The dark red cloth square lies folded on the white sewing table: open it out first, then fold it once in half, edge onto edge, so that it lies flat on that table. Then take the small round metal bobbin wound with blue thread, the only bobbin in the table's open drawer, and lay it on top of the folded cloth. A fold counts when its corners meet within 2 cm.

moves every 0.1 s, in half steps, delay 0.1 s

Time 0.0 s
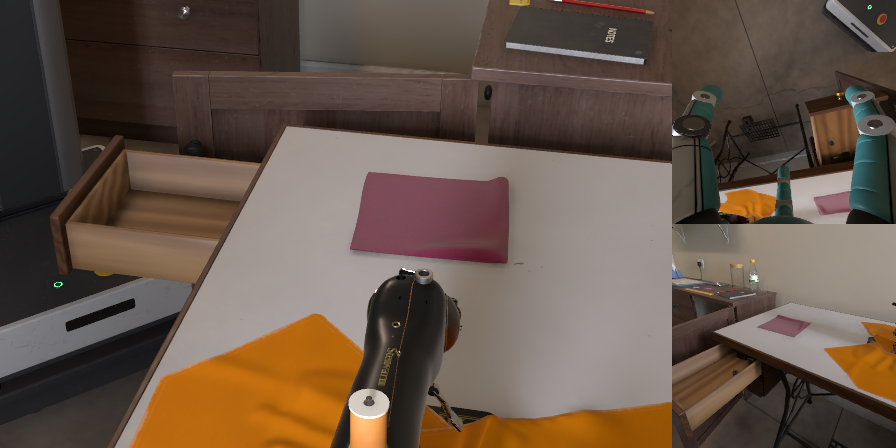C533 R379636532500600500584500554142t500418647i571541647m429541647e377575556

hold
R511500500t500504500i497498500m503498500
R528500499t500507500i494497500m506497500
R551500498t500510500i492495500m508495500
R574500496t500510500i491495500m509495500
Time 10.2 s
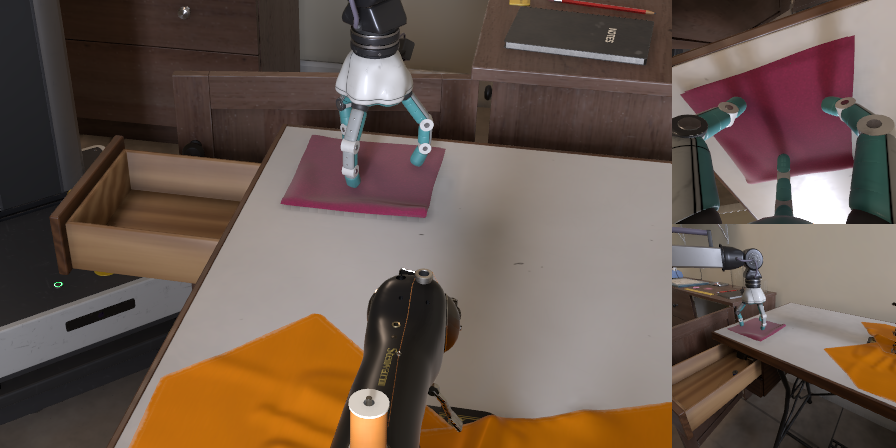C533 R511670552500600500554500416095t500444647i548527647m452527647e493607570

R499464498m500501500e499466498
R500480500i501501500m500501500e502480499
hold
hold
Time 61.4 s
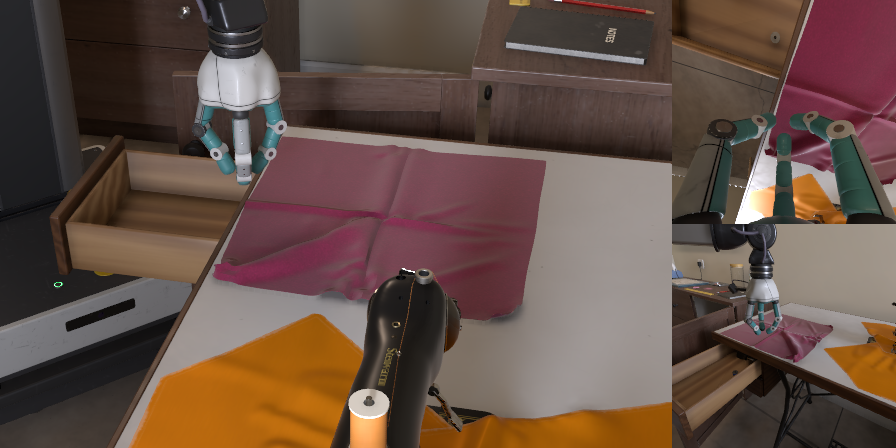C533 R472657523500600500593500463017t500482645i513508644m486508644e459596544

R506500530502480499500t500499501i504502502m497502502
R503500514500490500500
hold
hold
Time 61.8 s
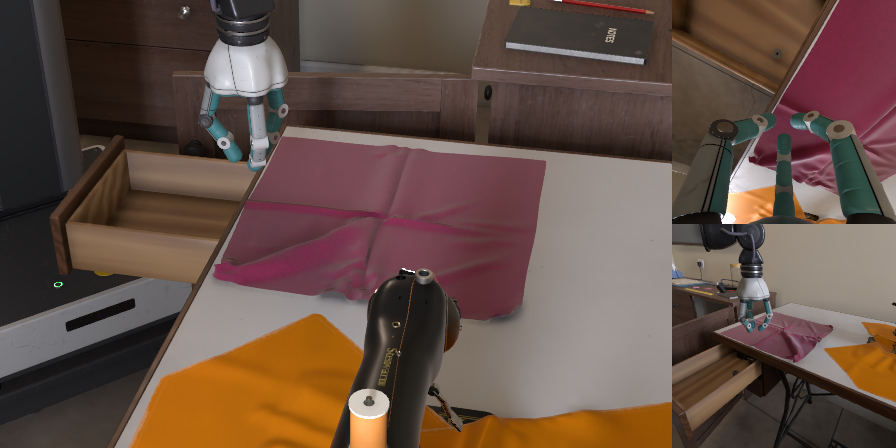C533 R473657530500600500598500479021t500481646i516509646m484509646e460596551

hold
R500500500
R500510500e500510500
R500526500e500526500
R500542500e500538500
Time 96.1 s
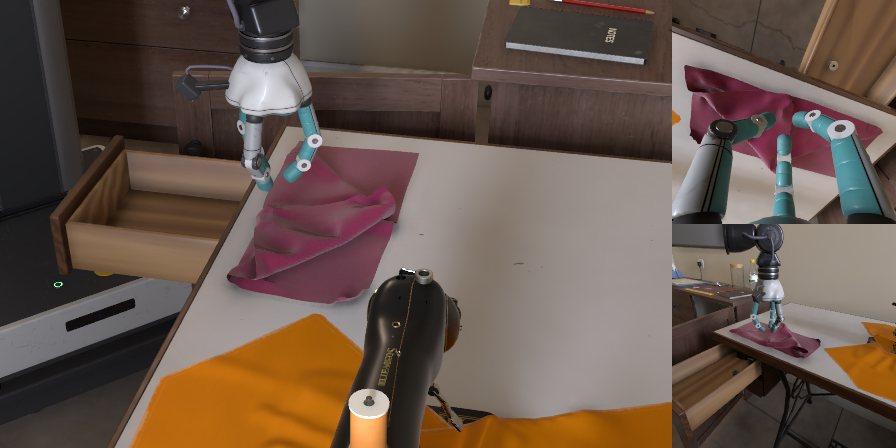C533 R480659520500600500532500595024t500480646i517510647m483510647e467597541

hold
R500500500
R501500502500500500500
R500500500500498500500i499499500m501499500
R500500489500494500500
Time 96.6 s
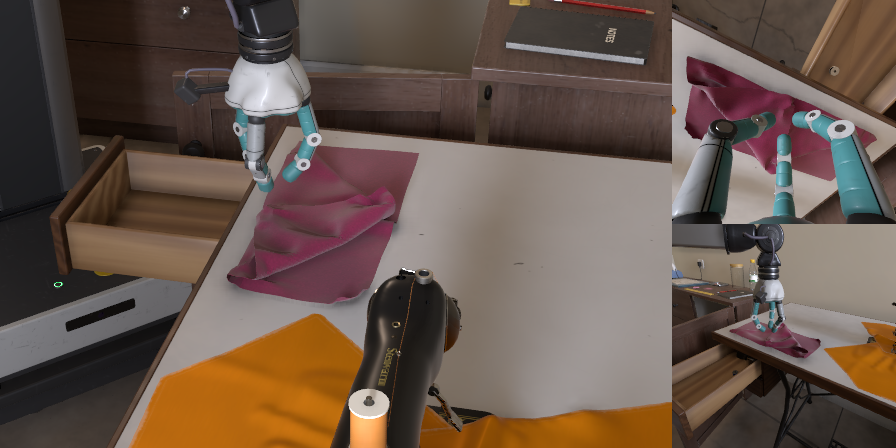C533 R480659520500600500529500596023t500480646i517510647m483510647e467597541

R500500478500490500500
hold
R500500494
R500500500
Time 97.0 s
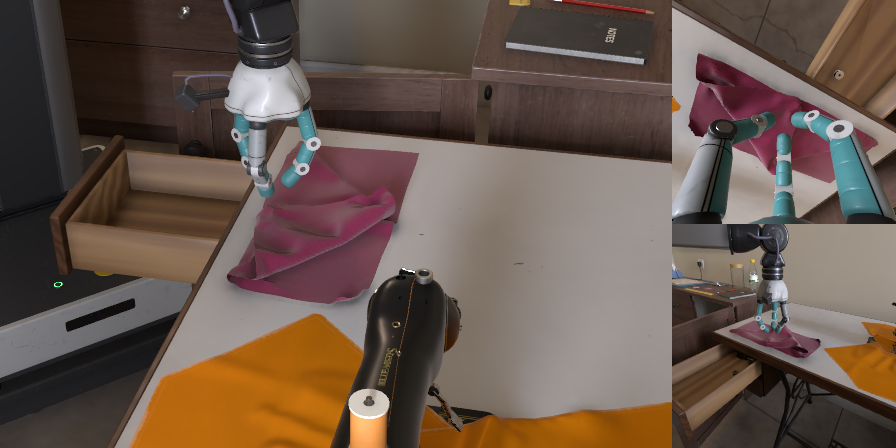C533 R480659517500600500524500597022t500480646i516509647m484509647e467597538

hold
R500502500
R500510500e502512499
R500526500e502526499
R500540500e502538499
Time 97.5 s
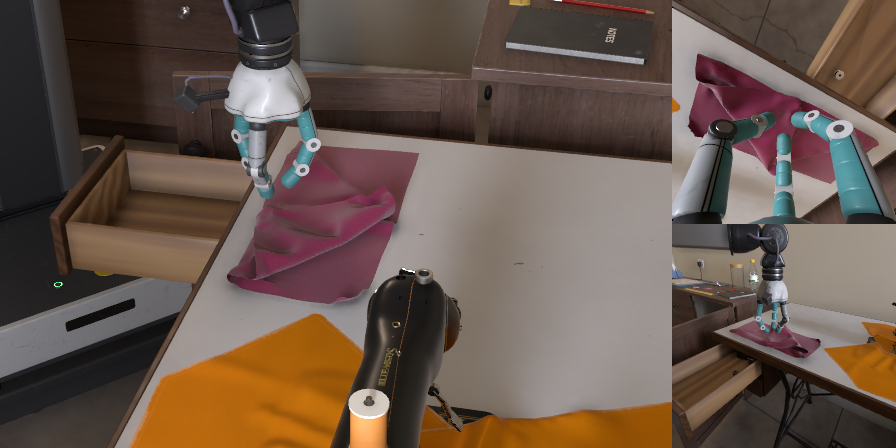C533 R480660517500600500524500597022t500480646i516509647m484509647e467600538

R500546500e502544499
R500538500e502538499
R500522500e502522499
hold
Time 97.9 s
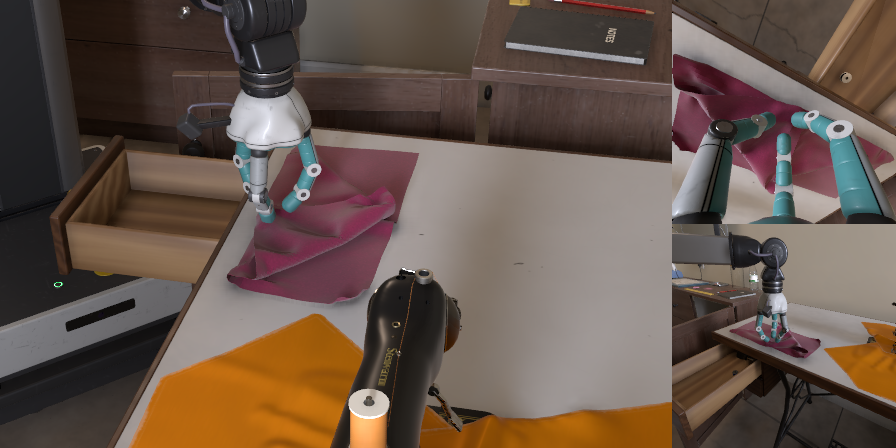C533 R480669517500600500524500597022t500480646i516509647m484509647e467607538

hold
hold
hold
R500502500
R500504500
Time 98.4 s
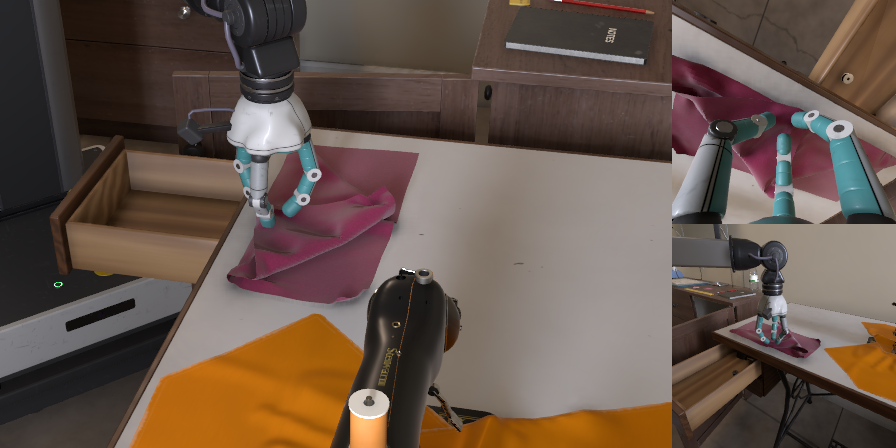C533 R480669517500600500524500597022t500480646i516509647m484509647e467607538

R500506500
R500506500
R500508500
R500508500
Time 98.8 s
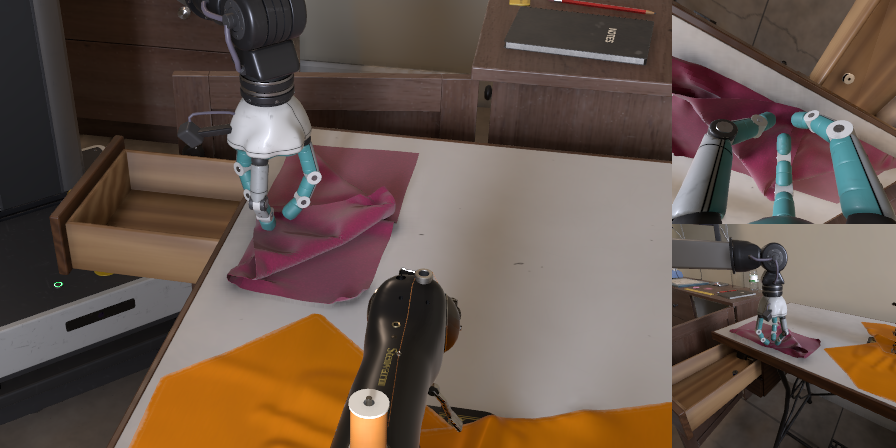C533 R480670517500600500524500597022t500480646i516509647m484509647e467609538

R500508500
R500508500
R500510500
R500508500
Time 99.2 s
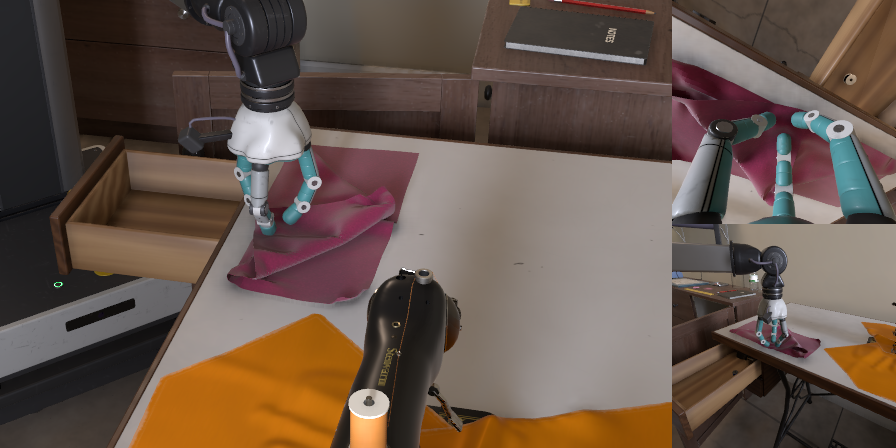C533 R480672517500600500524500597021t500481646i516509646m484509646e467611538

R500500500m499501500e500498500
R501498497t500500501i502502501
Rm499502501
hold
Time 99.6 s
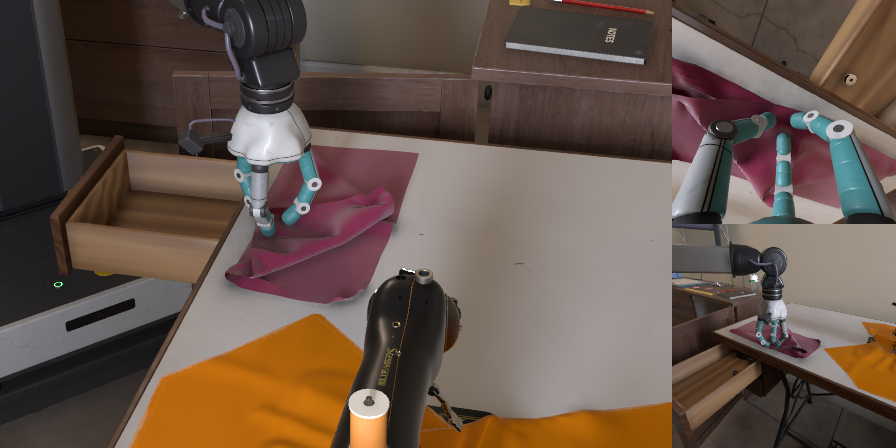C533 R480672517500600500524500597021t500481646i516509646m484509646e467611538

Ri502501501m499501501
Rt500502501i500500501m500499501
Rt500505500i497498500m503498500
Rt500505500m504497500
Rt500505500i496497500m504497500
Rt500505500m504498500
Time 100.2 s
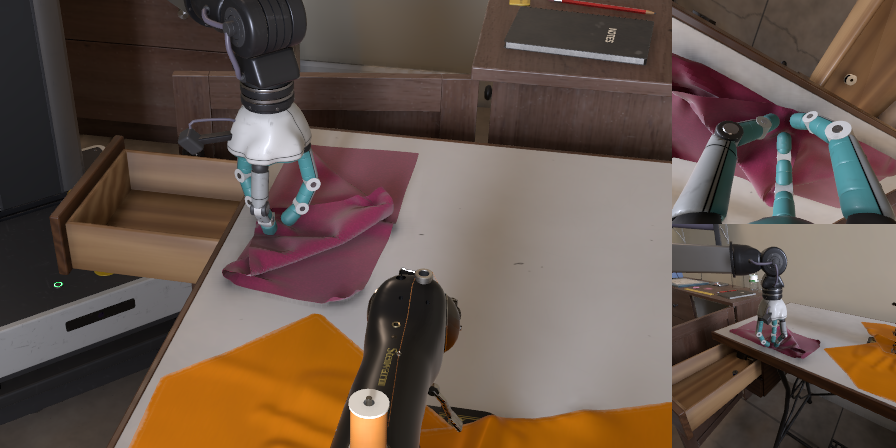C533 R480672517500600500524500597015t500486647i514508646m486508646e467611538

Rt500505500i496498500m504498500
Rt500505500i496498500m504498500
Rt500505500i496498500m504497500
Rt500505500i496497500m505497500
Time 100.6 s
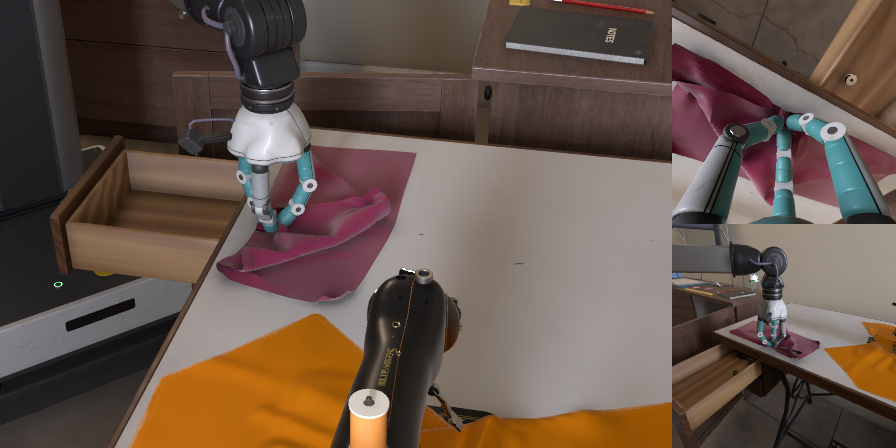C533 R480672517500600500524500597005t500492647i510506647m490506647e467611538

Rt500500499i496497500m505497500
Rt500500499i497498500m501499499
Rt500507497i495497497m506496496
R499490498t500510496i493496495m508496495e500488500
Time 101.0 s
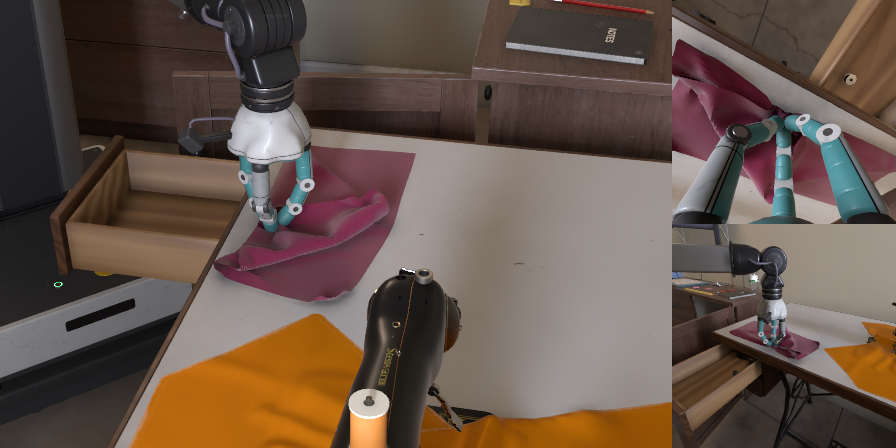C533 R480672518500600500524500597003t500491647i508504647m492504648e467611538

R501472497i493496496e500470500
R500456500e500458500
R500454500e500454500
R500460500e500460500
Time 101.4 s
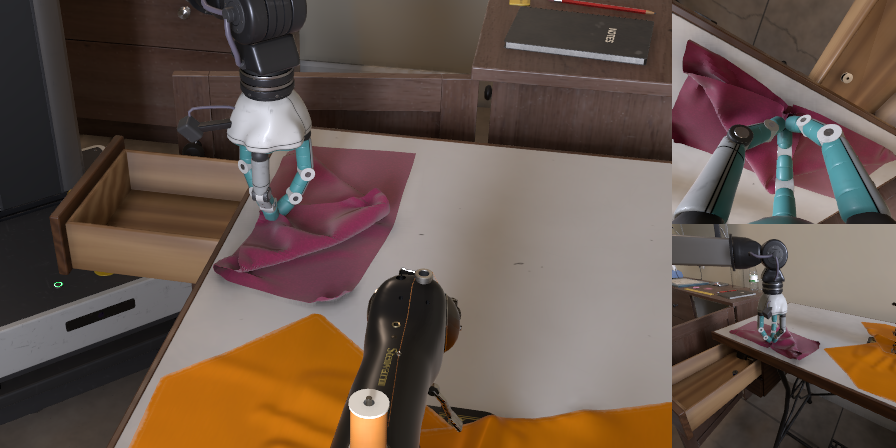C533 R480667517500600500524500597001t500493647i508506647m493506647e467605538

R500476500e500476500
hold
hold
Rt500507497
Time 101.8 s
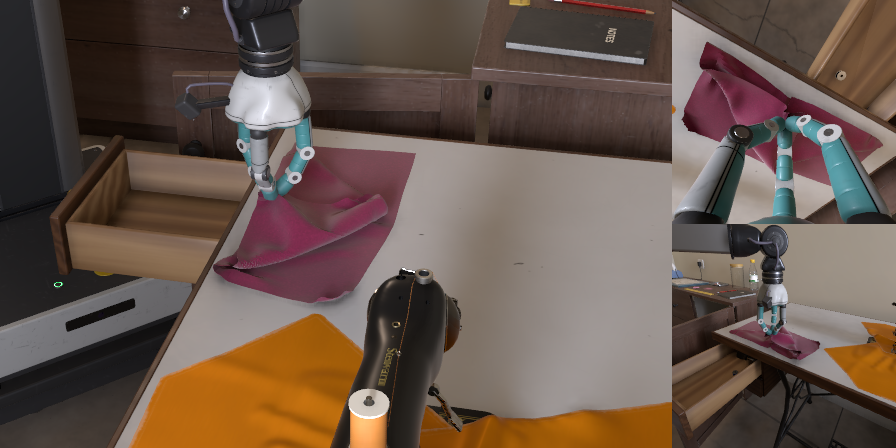C533 R480661517500600500524500597001t500493647i508506647m493506647e467600538

hold
hold
hold
hold
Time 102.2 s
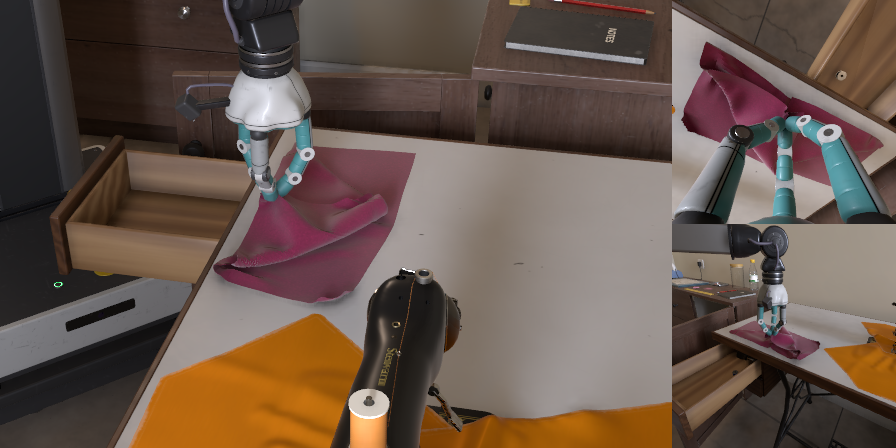C533 R480661517500600500524500597001t500493647i507506647m493506647e467600538

hold
hold
hold
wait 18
R503498497491500495500
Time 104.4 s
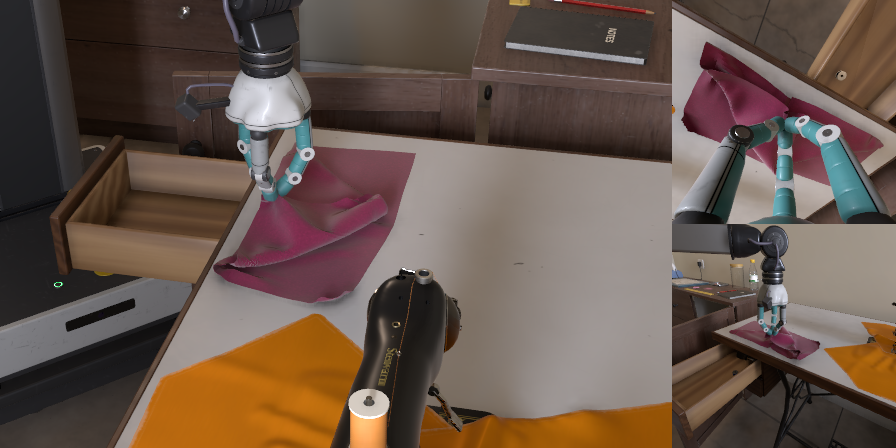C533 R480661517500600500524500597000t500493647i506505646m493506647e467600538

R505496491481500491500
R507492484469500487500
R511486478461500484500
R513476473457500479500
